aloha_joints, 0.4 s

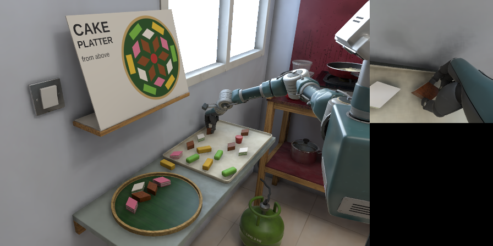R joints 94 72 -119 68 -113 41 -121, 559 -606 27, 0 0 -100, 71 -71 0, 16, tips 15 25 124, 15 70 125, 7 44 67, -10 40 60, -21 40 54. Torso joints 627. Base. Camera 238 673 666, 31 -85 -42, -94 -34 1
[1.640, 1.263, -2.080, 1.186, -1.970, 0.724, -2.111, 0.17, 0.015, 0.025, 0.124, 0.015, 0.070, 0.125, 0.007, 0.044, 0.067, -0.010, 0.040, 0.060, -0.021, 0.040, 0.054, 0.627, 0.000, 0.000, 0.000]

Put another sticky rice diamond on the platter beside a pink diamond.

[1.660, 1.273, -2.071, 1.201, -1.973, 0.749, -2.121, 0.02, 0.016, 0.032, 0.122, 0.016, 0.062, 0.123, 0.007, 0.044, 0.065, -0.010, 0.041, 0.058, -0.021, 0.041, 0.052, 0.633, 0.000, 0.000, 0.000]
